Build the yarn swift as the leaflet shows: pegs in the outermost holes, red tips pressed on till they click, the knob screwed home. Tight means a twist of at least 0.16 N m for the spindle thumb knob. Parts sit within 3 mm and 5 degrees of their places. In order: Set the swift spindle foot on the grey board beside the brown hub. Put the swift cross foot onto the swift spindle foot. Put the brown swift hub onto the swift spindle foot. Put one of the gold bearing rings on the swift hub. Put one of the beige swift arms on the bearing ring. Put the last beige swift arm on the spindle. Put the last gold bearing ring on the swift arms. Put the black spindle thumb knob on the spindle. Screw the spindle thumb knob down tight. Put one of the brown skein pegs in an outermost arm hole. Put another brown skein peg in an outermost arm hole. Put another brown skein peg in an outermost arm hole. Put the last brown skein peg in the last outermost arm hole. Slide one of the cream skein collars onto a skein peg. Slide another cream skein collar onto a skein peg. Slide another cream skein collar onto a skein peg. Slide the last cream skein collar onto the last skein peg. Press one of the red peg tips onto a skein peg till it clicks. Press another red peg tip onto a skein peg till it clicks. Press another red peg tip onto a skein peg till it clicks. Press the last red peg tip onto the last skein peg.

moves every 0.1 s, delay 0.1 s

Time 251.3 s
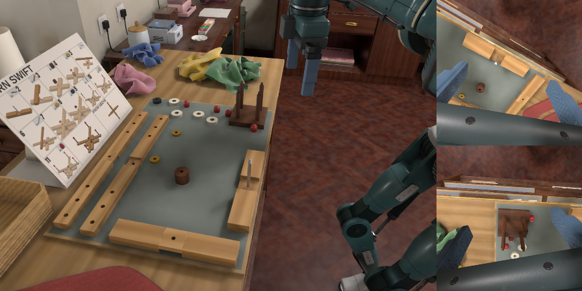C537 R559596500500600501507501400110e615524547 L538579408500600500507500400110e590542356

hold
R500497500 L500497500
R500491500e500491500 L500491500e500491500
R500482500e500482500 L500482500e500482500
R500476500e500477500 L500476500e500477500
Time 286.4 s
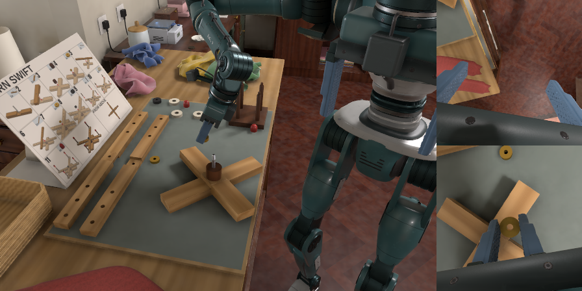C537 R489631432462592508520500598027e488566498 L545561336500600500574500433110e618523334

R512503477
R505504489
R501502497
hold
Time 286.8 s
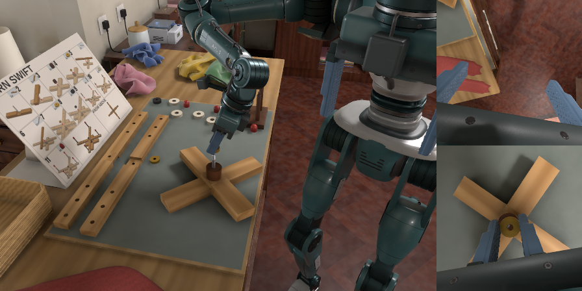C537 R494630421462592508520500598027e485568485 L545561336500600500574500433110e618523334

hold
R500501498
R500503497
R500504496
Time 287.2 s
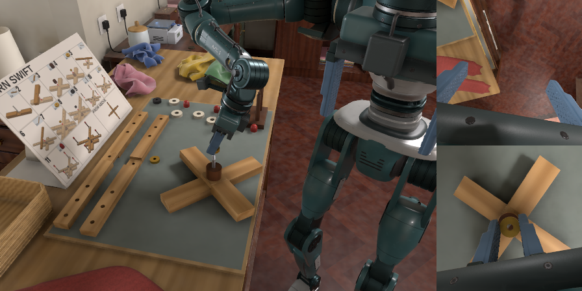C537 R494630421462592508520500598027e485568484 L545561336500600500574500432110e618523334

R499506496
R499508498
R500511499
R500511499
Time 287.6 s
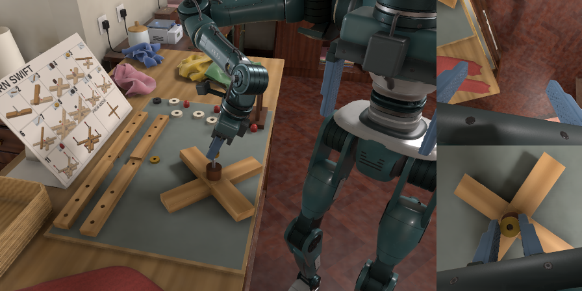C537 R494633419462592508520500598027e485570483 L545561336500600500574500433110e618523334

R500510500
hold
hold
R500500500
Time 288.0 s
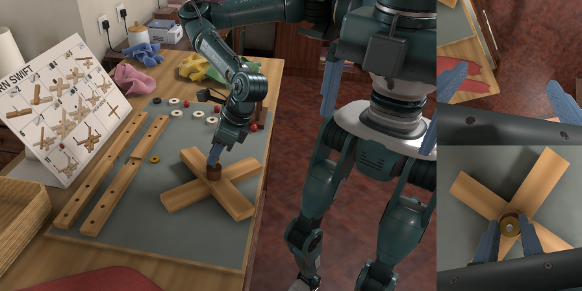C537 R494637419462592508520500598027e485571482 L545561336500600500574500433110e618523334

hold
R500501500
R500506500
R500512500
R500515500
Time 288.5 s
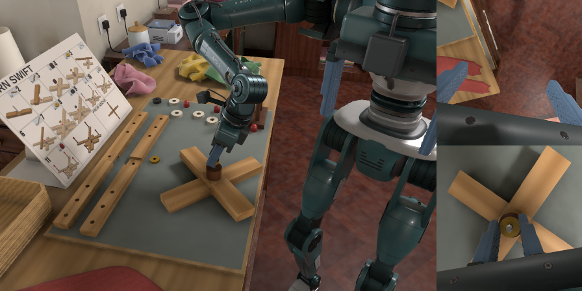C537 R494639419462592508520500598027e486572482 L545561336500600500574500433110e618523334

R500514499
R500511500
R500511500500500499515
hold
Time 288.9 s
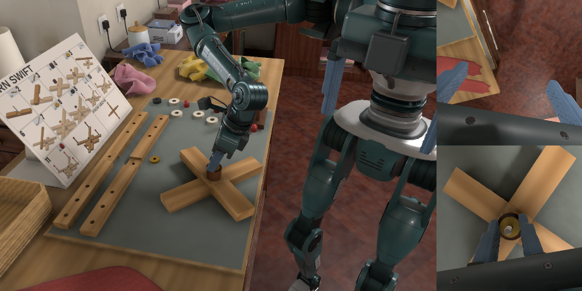C537 R494642419461592507520501598027e486574482 L546560336500600500574500432110e618523334

R499510500
R499510501500500499500
hold
hold
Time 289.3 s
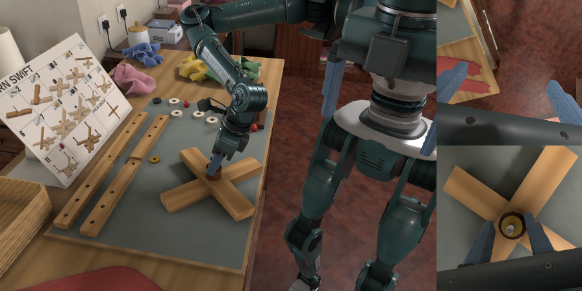C537 R494643419462592507520500598042e486574481 L546561336500600500574501433110e618523334

hold
hold
R500504502500500499530
R500499502
R500493501
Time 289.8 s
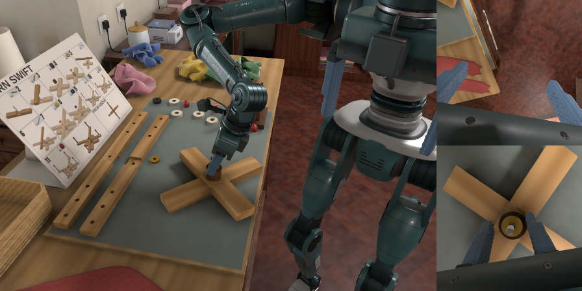C537 R494643419463592508520500598050e486574481 L546561336500600500574500433110e618523334

R501486498499502499500
R504490496497510496500
R505496494495517494500
R506502492494522491500
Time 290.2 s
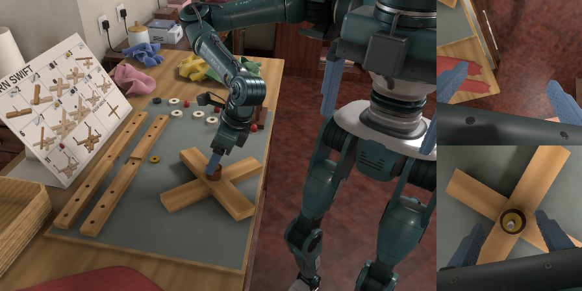C537 R495639418467594508529502596072e486573482 L545560336500600500574500433110e618523334

R508504491493525489500e500501498
R509504490492527489500
R508504489492527489500
R508505490493526489500
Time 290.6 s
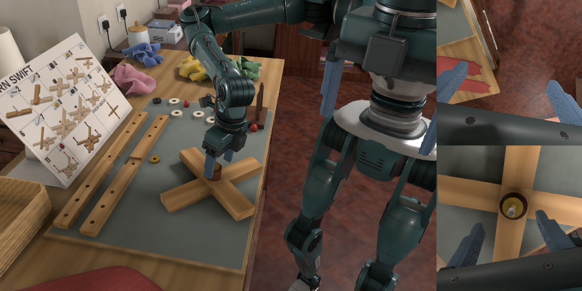C537 R499640414485599507563504578072e486574481 L545561336500600500574500433110e618523334

R507506491493524490500
R505513494495517493500
R503520496497509496500
R501524498499503498500
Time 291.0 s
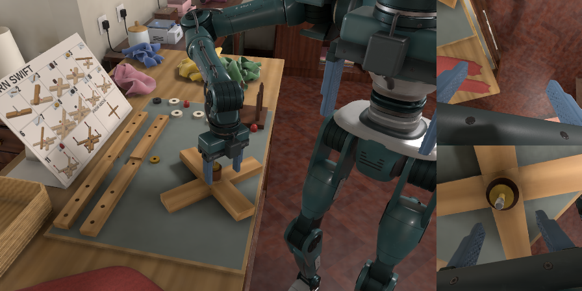C537 R501645411498600501584501555072e487577482 L545560336500600500574500433110e618523334

R501523499
R500520500
R500516500500500500460
R500509500500500500460
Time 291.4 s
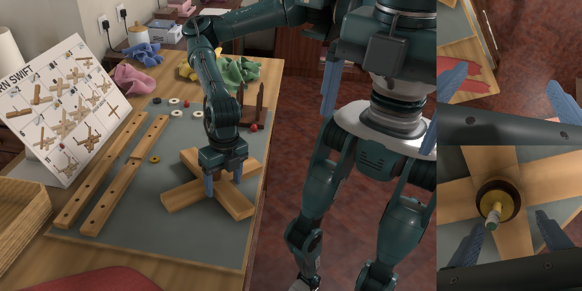C537 R501654410500600501584500554071e488581481 L545561336500600500574500433110e618523334

R500503500500500500460
R499500500499500500460
R500500500500500500460
R500500500500500500490
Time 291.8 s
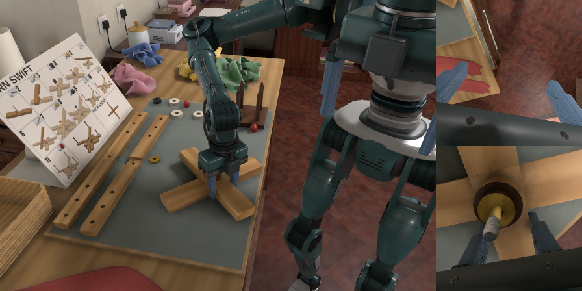C537 R501656410500600500584500554051e488582481 L545561336500600500574500433110e618523334

R500500500500500500490
R500499500500500500490
hold
R500498500
R500497500
hold
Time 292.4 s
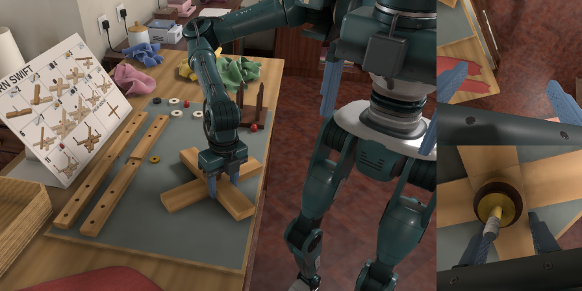C537 R501655410500600500584500554051e488582481 L545561336500600500574500433110e618523334

hold
hold
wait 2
R500500501501500500500
R500500501502500498500
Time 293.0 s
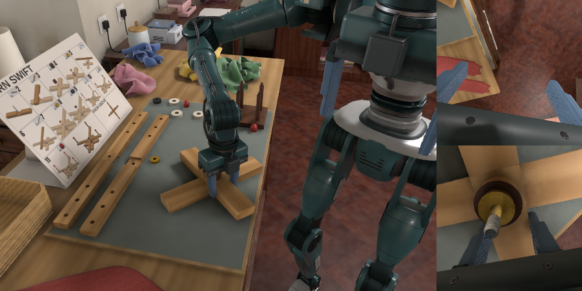C537 R501655410500600501584500554051e488582481 L545561336500600500574500433110e618523334

R501500501503500497500
R500501500504501496500
R500501500504500497500
R500502500503500498500
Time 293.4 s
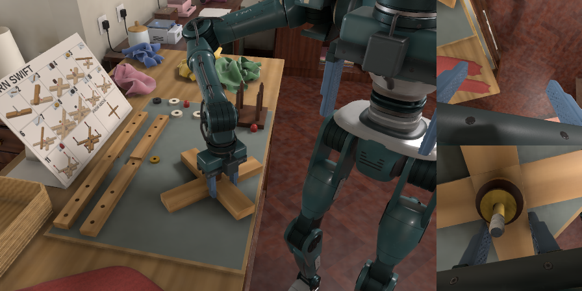C537 R501655410504600504584494554050e488582480 L545561336500600500574500433110e618523334

R500503500
R500504500
R500503500
R500503500
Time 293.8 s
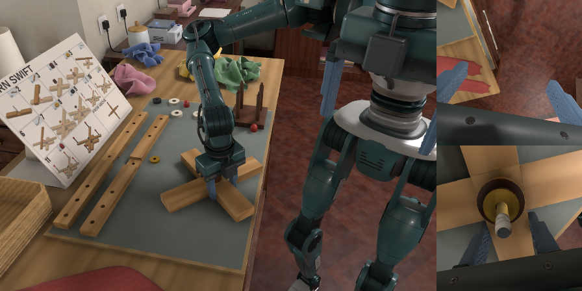C537 R501657410505600507584492553050e488583478 L545561336500600500574500433110e618523334

R500503500
hold
hold
R500501500499500502500
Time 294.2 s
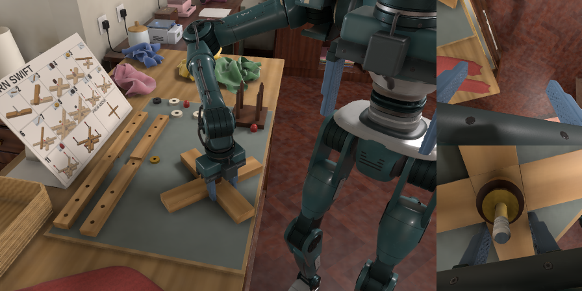C537 R501658411505600507584492553050e488583478 L545560336500600500574500433110e618523334

R500501499498500504514
hold
hold
R500500500500500500500
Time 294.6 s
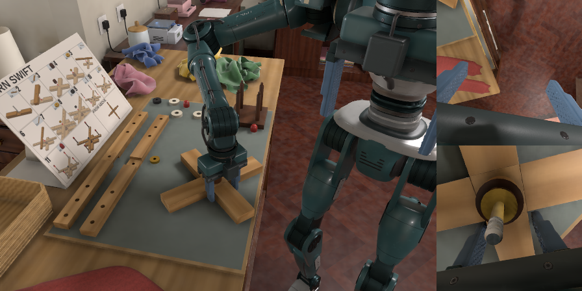C537 R501658410501600505585496553064e488583479 L545561336500600500574500433110e618523334

hold
hold
R500491501
R499480501
R494466502500502500500e495483506
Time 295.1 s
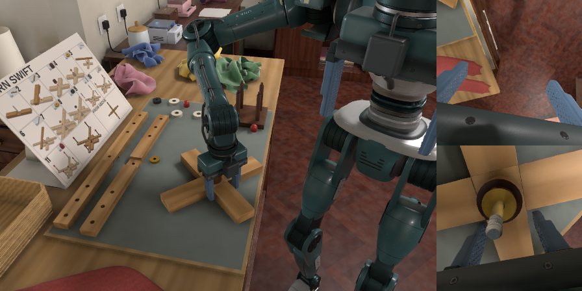C537 R501655410501600505585496553064e488583479 L545561336500600500574500433110e618523334

R488456504500504500494e494478510
R479450507500507500500e495477514
R471454510500510500500e497479517
R461471513499514501500
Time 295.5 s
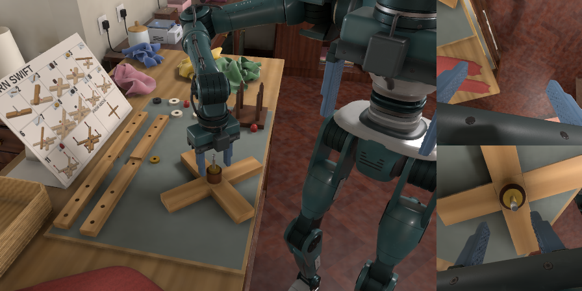C537 R495636413502600505589497546058e486574483 L545561336500600500574500433110e618523334

R452490516499518501500
R446507517499519501500
R444518518499520501500
R444523518499520501500
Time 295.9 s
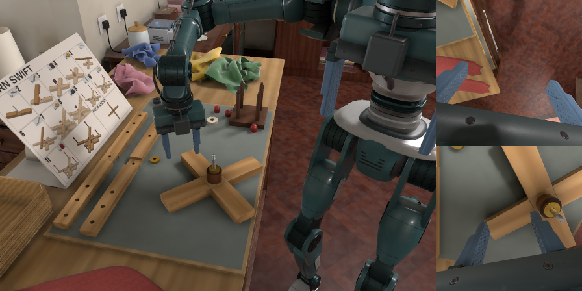C537 R474634420501600503598498522058e487570491 L545561336500600500574500433110e618523334

R443525518499520501500
R443526517499520501500
R446525517499519502500e499506489
R454521514499516502500
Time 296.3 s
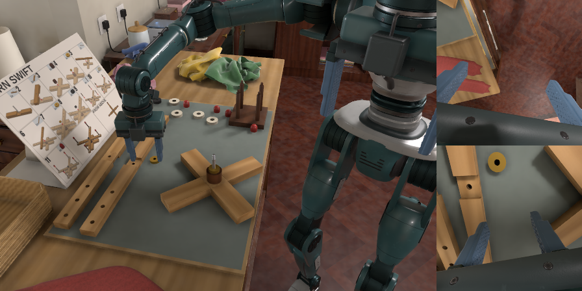C537 R450644428501600501600499492058e487573491 L545561336500600500574500433110e618523334

R464516511499512502500
R480509505500507501500
hold
R500500499
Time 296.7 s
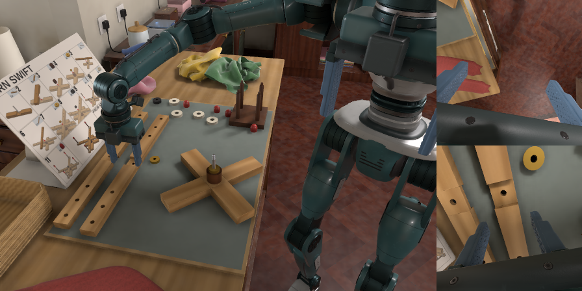C537 R437650432500600501597500477058e487575485 L545561336500600500574500433110e618523334

hold
R500502500
R500507500
R501512501
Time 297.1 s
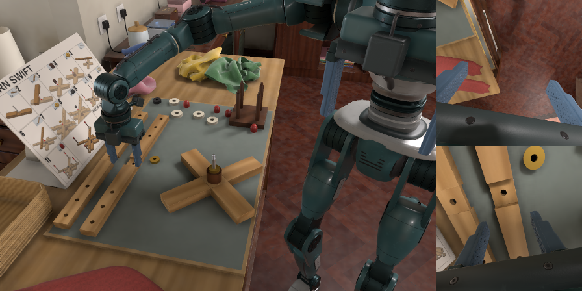C537 R437650432500600501597500477058e487575485 L545561336500600500574500433110e618523334

R501515501501500501500
R500516500
R500515499
R500513500
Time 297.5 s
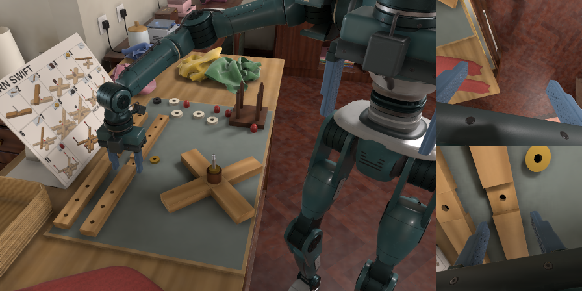C537 R438656432499600502597501478058e487578484 L545561336500600500574500433110e618523334

R500507501
hold
hold
R500500500500500500460
R500500500500500500460
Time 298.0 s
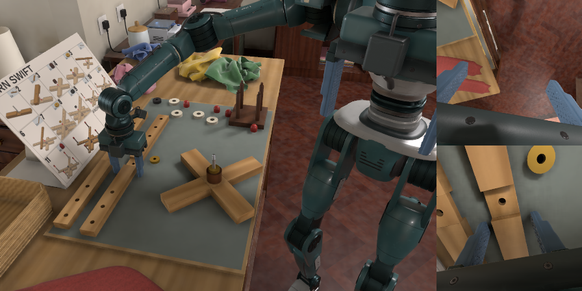C537 R438659432499600502597502477058e487579483 L545561336500600500574500433110e618523334

R500500500500500500460
R500500500500500500460
R500500500500500500460
hold
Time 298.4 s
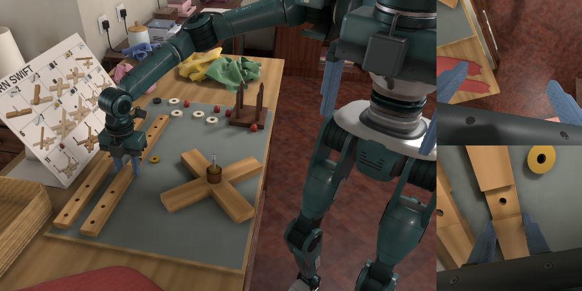C537 R438659433499600502597502477036e487579483 L545561336500600500574500433110e618523334

hold
hold
R502493499500501500500
R506485498500503500500
R515476495500507500500
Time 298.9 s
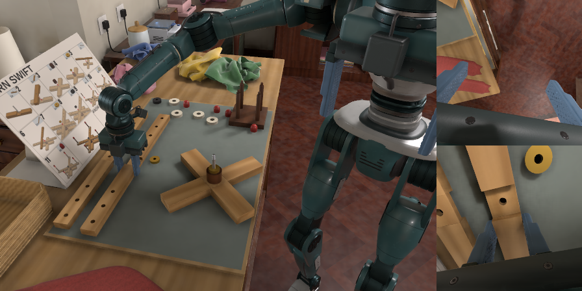C537 R438657432499600502597502476035e487579483 L545561336500600500574500433110e618523334

R527471492500512500500
R538470488500516500500
R546471486500519499500e500487515
R549471484500521499500
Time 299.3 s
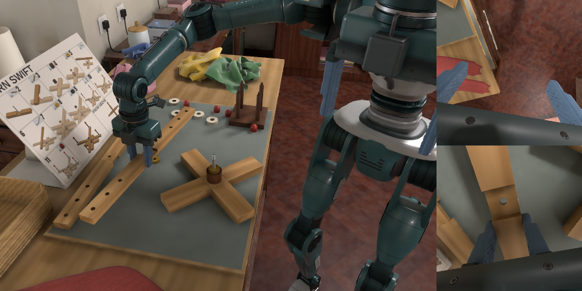C537 R451646428498600501591502458035e487575490 L545561336500600500574500433110e618523334

R550471484500521499500
R549472484500521499500
R549473485500520499500
R547479485500519499500
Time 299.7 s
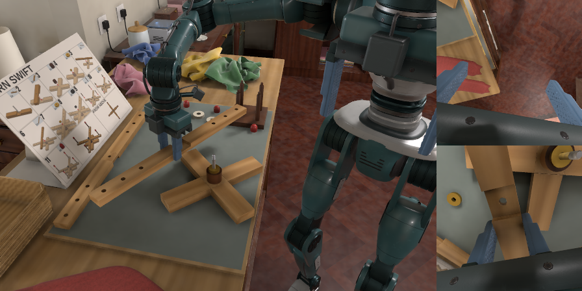C537 R472634421499600501572502431035e487571493 L545561336500600500574500433110e618523334

R543487486500518500500
R531497490500513500500
R518504494500508499500
R509505497
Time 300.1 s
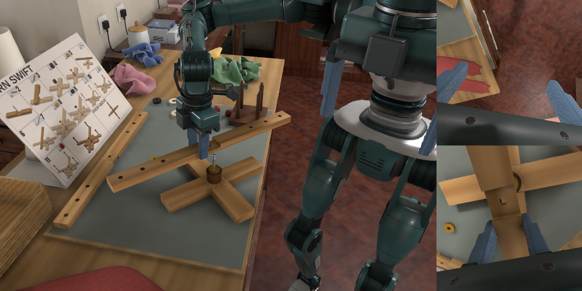C537 R487630416499600501555501416035e487572490 L545561336500600500574500433110e618523334

hold
hold
hold
R499501500
R499503500500500501500
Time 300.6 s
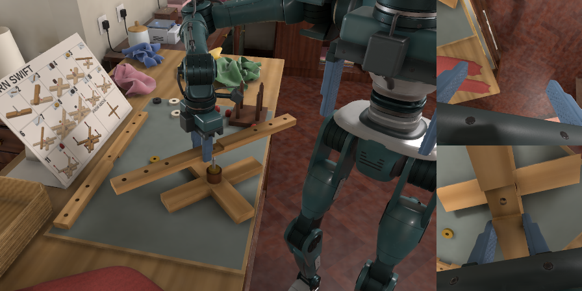C537 R489631415499600501553501415035e487573489 L545561336500600500574500433110e618523334

R500508500e500500500
R501511500
R500512499
R500511500
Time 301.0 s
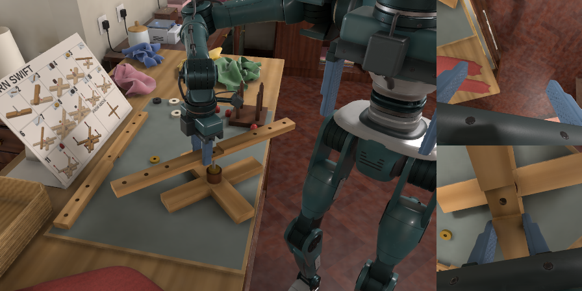C537 R488634415498600501553501415035e487573489 L545561336500600500574500433110e618523334

R500507500499500500500
hold
hold
hold
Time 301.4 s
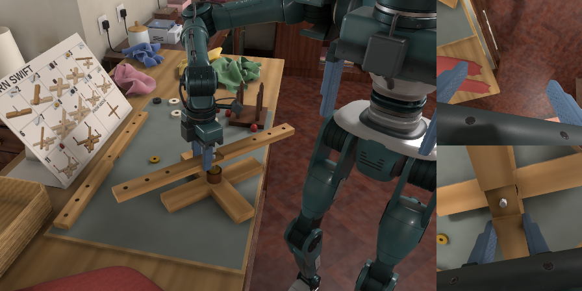C537 R488638415498600500553501415035e487574490 L545561336500600500574500433110e618523334

R500506500
R500513500
R500515500
R500511500500500500515
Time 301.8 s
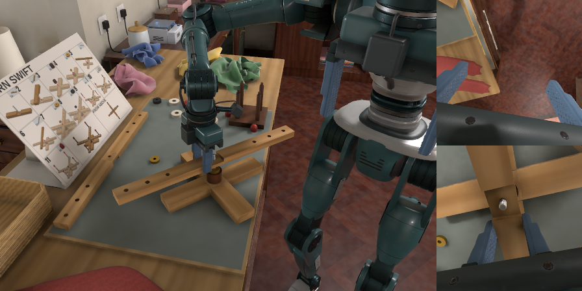C537 R488640415498600500553501415035e487575489 L545561336500600500574500433110e618523334

R500506500
hold
hold
hold
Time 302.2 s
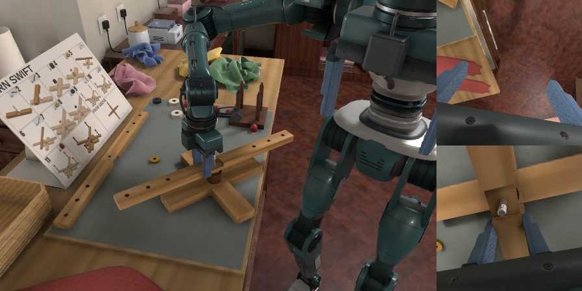C537 R488643415498600500553501415035e488576489 L545561336500600500574500433110e618523334

hold
hold
hold
R500492500500501500500
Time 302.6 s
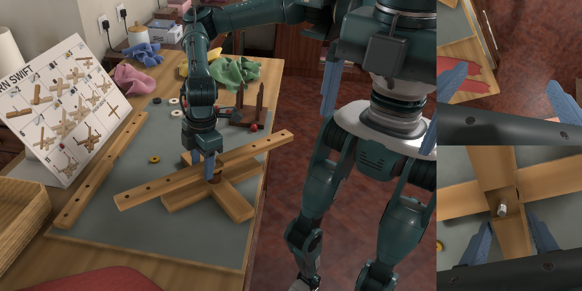C537 R488643415498600500553501415050e488576489 L545561336500600500574500433110e618523334

R498484501500502500500
R492479505500508500500
R485480510500516500508
R475486514500525500500
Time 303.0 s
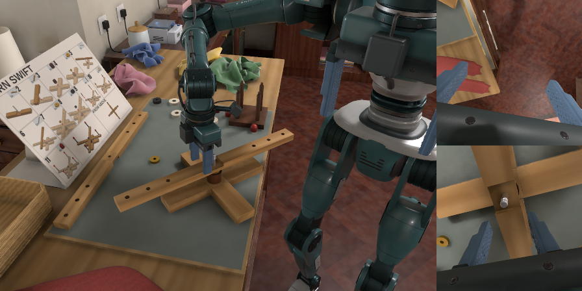C537 R487638416498600500549501413050e487574490 L545561336500600500574500433110e618523334

R469495518500532499500
R466501520500535499500e502492514
R466505521500536500500
R466507520500536500500
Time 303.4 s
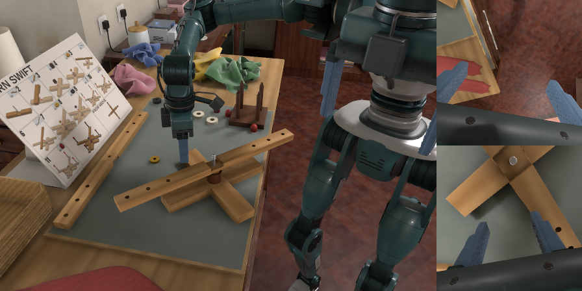C537 R475635423499600501507501400058e488571496 L545561336500600500574500433110e618523334

R466508520500535500500
R466509520500535500500
R466509520500535500500
R466509520500535500500
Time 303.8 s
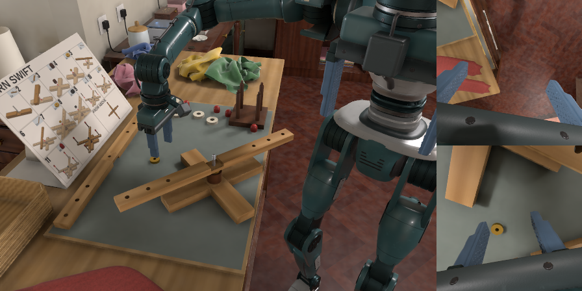C537 R460638432499600501455501410058e489571500 L545561336500600500574500433110e618523334

R465509519500535501500
R465509520500535501500
R466509520499535500500
R466509520499535500500
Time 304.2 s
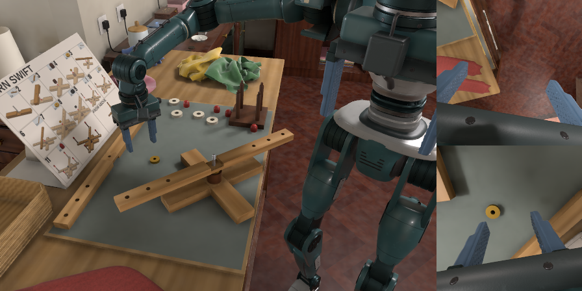C537 R446642441500600501416500445058e489572500 L545561336500600500574500433110e618523334

R466510519500535501500e497502489
R467510518500534501500
R469509518500532500500
R476511514500524500500
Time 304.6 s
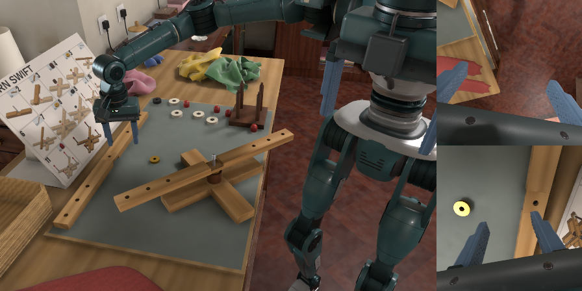C537 R431646450500600501400500495058e488574495 L545561336500600500574500433110e618523334

R484510509500516501500
R492506504500508501500
hold
hold
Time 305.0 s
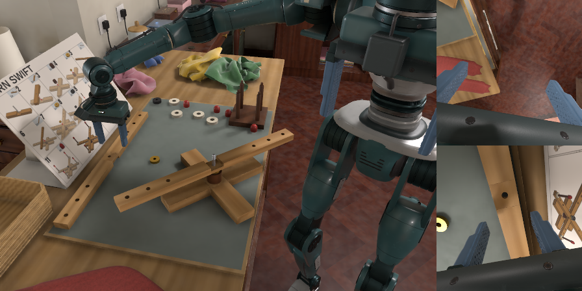C537 R424650454500600501402500521058e488576490 L545561336500600500574500433110e618523334

hold
R500506501
R500513501
R500516501
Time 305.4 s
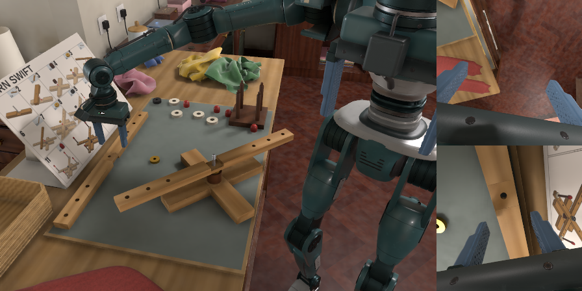C537 R424651455500600501402499521058e488576489 L545561336500600500574500433110e618523334

R499516501
R499514500
R500512499
R500507500
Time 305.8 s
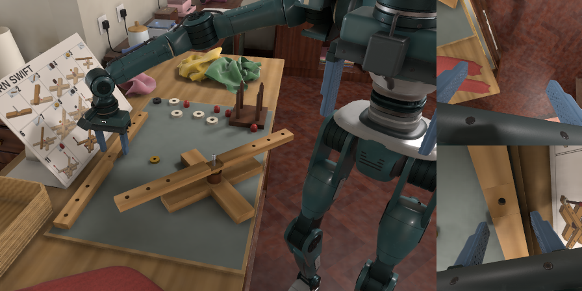C537 R424658455500600501402499521058e488580486 L545561336500600500574500433110e618523334

hold
hold
R500499500500500500460
R500499500500500500460
R500500500500500500460
